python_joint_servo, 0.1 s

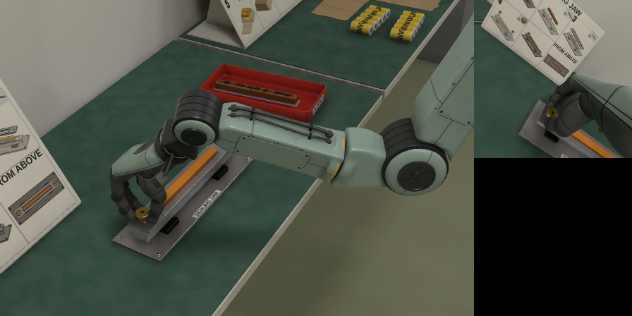R joints -45 17 92 -16 -76 26, 539 403 924, 0 0 -100, 95 30 0, 19, tips 19 37 148, 31 75 150, 8 76 150, -13 51 67. Torso joints 740. Camera -263 870 1737, 60 -52 -61, -68 -74 -4
arm.servo_j([-0.783, 0.300, 1.606, -0.284, -1.323, 0.462])
arm.gripper.move(0.019)
arm.move_thumb(0.019, 0.037, 0.148)
arm.move_index(0.031, 0.075, 0.150)
arm.move_middle(0.008, 0.076, 0.150)
arm.move_ring(-0.013, 0.051, 0.067)
torso.move(0.740)

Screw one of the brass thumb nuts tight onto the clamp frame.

arm.servo_j([-0.809, 0.309, 1.587, -0.358, -1.349, 0.575])
arm.gripper.move(0.005)
arm.move_thumb(0.020, 0.044, 0.146)
arm.move_index(0.030, 0.071, 0.149)
arm.move_middle(0.008, 0.072, 0.148)
arm.move_ring(-0.013, 0.052, 0.067)
